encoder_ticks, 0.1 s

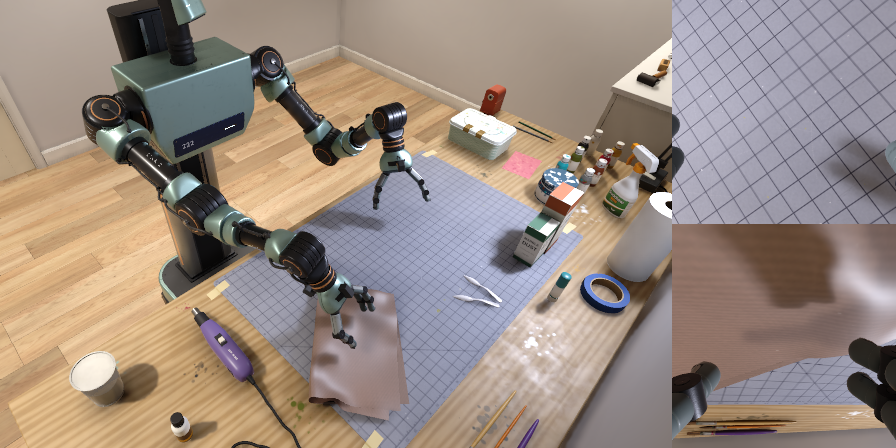R joints 61 -10 45 8 -75 -104, 781 -67 71, 47 29 -83, -39 92 10, 79, tips 0 -49 146, 12 48 147, -12 48 147. L joints 35 19 105 27 -112 58, 599 299 110, 43 -11 -90, -62 -76 -20, 126, tips 0 73 145, 12 -72 147, -12 -71 147. Torso joints 551. Camera 1114 -515 916, -49 52 -70, 70 71 4
2737,1929,2565,2141,1192,870,79,0,-49,146,12,48,147,-12,48,147,2441,2263,3242,2357,769,2708,126,0,73,145,12,-72,147,-12,-71,147,551

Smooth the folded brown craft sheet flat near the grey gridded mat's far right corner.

2702,1937,2608,2166,1223,807,80,0,-49,146,12,48,147,-12,48,146,2441,2263,3242,2357,770,2707,126,0,72,146,12,-71,147,-12,-72,147,551
